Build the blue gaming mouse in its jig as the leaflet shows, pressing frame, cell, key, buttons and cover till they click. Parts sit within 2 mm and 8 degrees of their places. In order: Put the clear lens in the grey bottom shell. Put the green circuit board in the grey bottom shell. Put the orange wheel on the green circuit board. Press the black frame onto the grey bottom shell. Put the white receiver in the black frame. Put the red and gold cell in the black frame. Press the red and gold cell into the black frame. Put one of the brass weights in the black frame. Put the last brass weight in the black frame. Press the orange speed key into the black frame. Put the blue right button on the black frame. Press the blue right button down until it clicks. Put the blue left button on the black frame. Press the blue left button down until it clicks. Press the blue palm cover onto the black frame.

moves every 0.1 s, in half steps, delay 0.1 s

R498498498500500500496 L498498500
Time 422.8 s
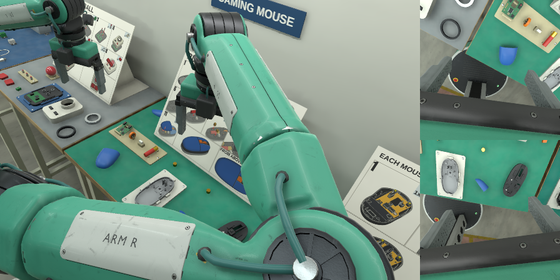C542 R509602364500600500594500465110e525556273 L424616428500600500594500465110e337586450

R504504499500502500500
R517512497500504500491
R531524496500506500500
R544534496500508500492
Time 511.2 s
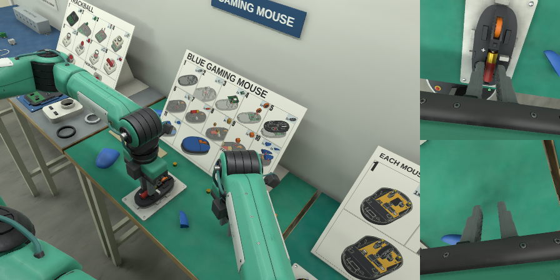C542 R525661348500600500549500413023e528603255 L473660375500600500575500434018e400608433

L498498500500500498496
hold
hold
hold
L496502499
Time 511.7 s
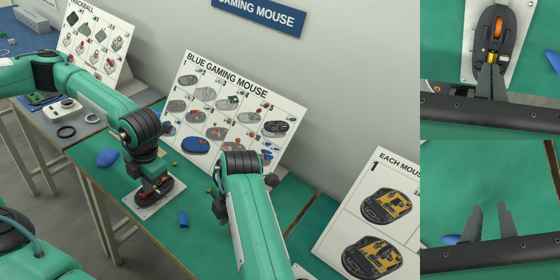C542 R525661348500600500549500413023e528603255 L473659374501600500575499434001e400608433

hold
L498504500
L498504500
L498506500
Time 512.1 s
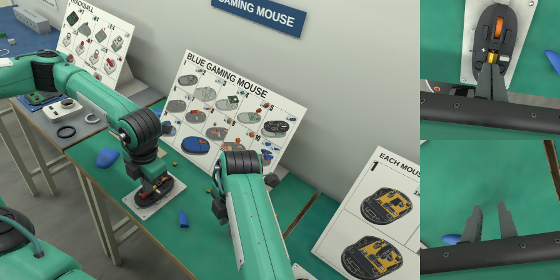C542 R525661348500600500549500413023e528603255 L473660374501600500575499434001e400608433

L498508500
L498508500
L498508500
L498510498
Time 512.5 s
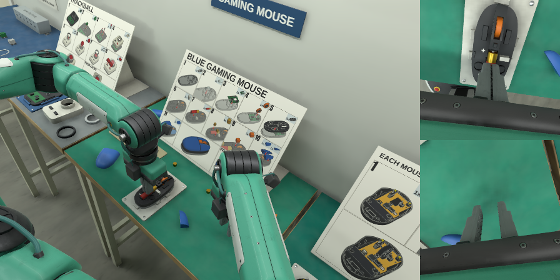C542 R524661348500600500549500413023e528603255 L473660374501600500575499434001e400609433

hold
L496512497
L496514499
hold
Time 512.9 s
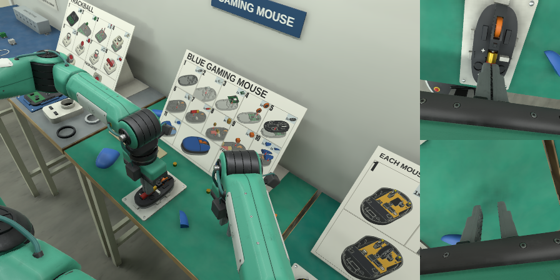C542 R524661348500600500549500413023e528603255 L473660374501600500575499434001e400609433

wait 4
L498508500
L498500500
L501490506500496502500
L503482515500492502509
L507478528500482500500
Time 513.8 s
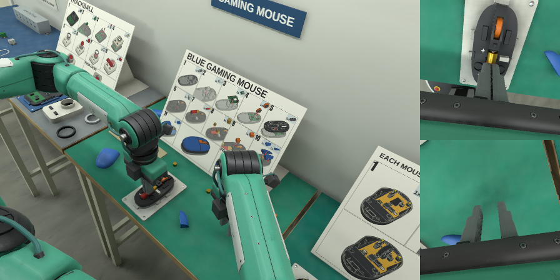C542 R525661348500600500549500413023e528604255 L473660375500600500576500434001e400608433

L510482541500472500504
L514490543500466502500
L515498540500466502500
L515504538500466500500e496512501
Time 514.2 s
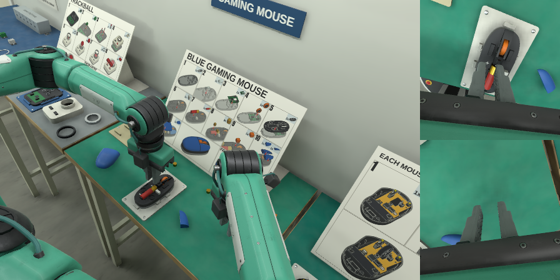C542 R525661348500600500549500413023e528603255 L476657382499600500586500449014e399606435

L513504537500466498504
L513504537500466500500
L515504536500468500500
L516504534500468500500
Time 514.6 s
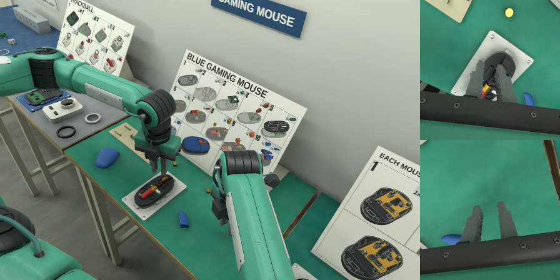C542 R525661348500600500549500413023e528603255 L479658390499600499596501472018e398608435

L516504534500466498504
L513504535500466498500
L511504537502468500500
L513504535502468500500
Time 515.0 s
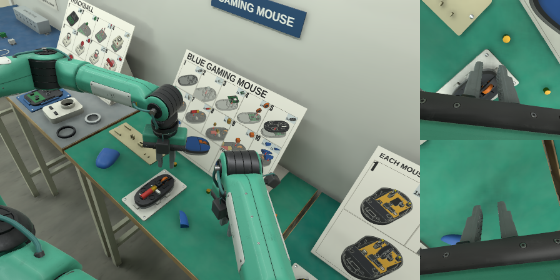C542 R525661348500600500549500413023e528603255 L482659397499600499600501493022e398608436

L516506534500470498500
L513514527500482498500
L511522518500494500503
L508524512
